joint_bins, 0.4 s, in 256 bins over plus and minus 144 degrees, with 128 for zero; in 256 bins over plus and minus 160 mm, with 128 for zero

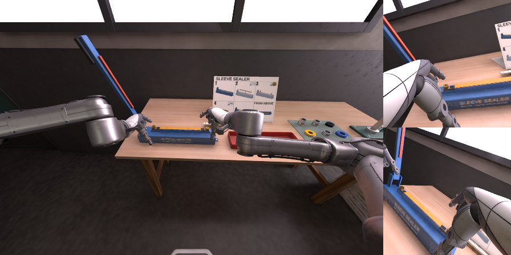R joints 56 57 -63 133 20 -61 80, 606 -70 166, 29 31 -91, 87 31 39, 74, tips 9 -10 133, 17 112 134, 6 47 80, -11 43 72. L joints 62 75 -56 131 -141 65 -79, 586 189 157, 33 -35 -88, -94 -25 -25, 74, tips 9 10 133, 16 -112 134, 7 -47 81, -11 -44 71. Torso joints 705. Base. Head 0 40. Camera 142 -1 553, 76 0 -65, 0 -100 0

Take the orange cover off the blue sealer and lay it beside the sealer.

128 128 128 128 128 128 128 181 128 128 128 128 128 128 128 128 128 128 128 128 128 128 128 128 128 128 128 181 128 128 128 128 128 128 128 128 128 128 128 128 128 160 81 125 128 128
